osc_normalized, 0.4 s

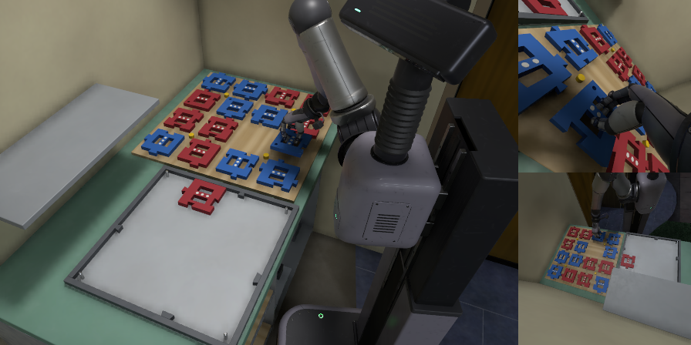R 218 -399 872, 2 5 -100, 94 -33 0, 12, tips 13 26 104, 20 51 105, 5 50 105, -8 34 50. Base. Camera 236 582 1655, 6 -72 -69, -100 -9 0

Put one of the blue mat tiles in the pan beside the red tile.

[0.362, -0.245, 0.044, -0.006, 0.001, -0.346, 0.99, -0.003, -0.009, 0.005, 0.000, 0.000, 0.000, 0.000, 0.000, 0.000, 0.000, 0.006, -0.011, 0.000, 0.000, 0.000]
